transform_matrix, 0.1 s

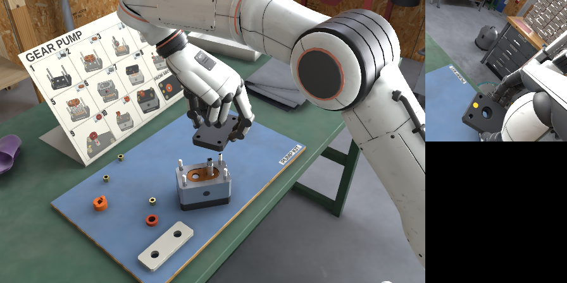R 600 -183 161, 0 -1 -100, -98 -22 0, 64, tips 20 24 177, 34 110 178, 9 110 178, -14 61 80, -31 60 72. Base. Camera 199 396 708, 44 -62 -64, -82 -58 0
matrix: 0.215 -0.977 0.000 0.600 -0.977 -0.215 -0.009 -0.183 0.008 0.002 -1.000 0.161; gripper: 0.064; thumb: 0.020 0.024 0.177; index: 0.034 0.110 0.178; middle: 0.009 0.110 0.178; ring: -0.014 0.061 0.080; little: -0.031 0.060 0.072
base: 0.000 0.000 0.000

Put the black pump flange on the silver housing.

matrix: 0.046 -0.999 -0.003 0.597 -0.999 -0.046 0.002 -0.173 -0.003 0.003 -1.000 0.163; gripper: 0.049; thumb: 0.023 0.056 0.170; index: 0.032 0.094 0.175; middle: 0.009 0.093 0.174; ring: -0.015 0.061 0.080; little: -0.030 0.059 0.072
